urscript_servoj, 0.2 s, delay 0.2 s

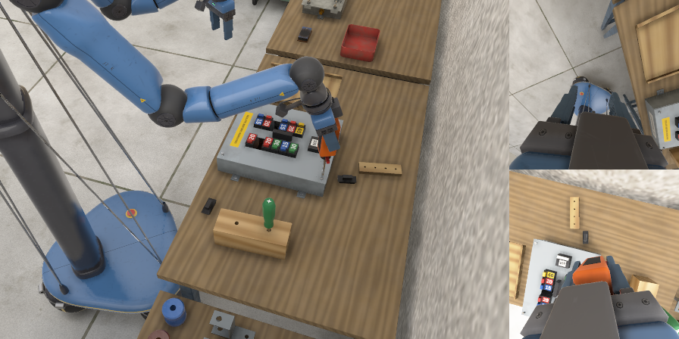R joints 19 26 86 1 -90 -4, 630 -406 230, 34 -10 -93, -27 -96 1, 46. L joints 0 20 86 0 -106 17, 555 216 166, 0 0 -100, 29 -96 0, 60. Torso joints 845. Base. Camera 150 -1089 1102, 23 59 -78, 93 -37 0
servoj([0.3385, 0.4502, 1.4938, 0.0165, -1.5782, -0.0654]) # right
rq_move(130) # right
servoj([0.0027, 0.3449, 1.4996, 0.0005, -1.8436, 0.2914]) # left
rq_move(92) # left
set_torso([0.845])
set_base([0.000, 0.000, 0.0000])

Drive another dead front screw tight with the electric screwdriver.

servoj([0.3276, 0.4813, 1.5346, 0.0141, -1.6524, -0.0704]) # right
rq_move(156) # right
servoj([0.0028, 0.3448, 1.4975, 0.0005, -1.8414, 0.2912]) # left
set_base([0.000, 0.000, 0.0002])
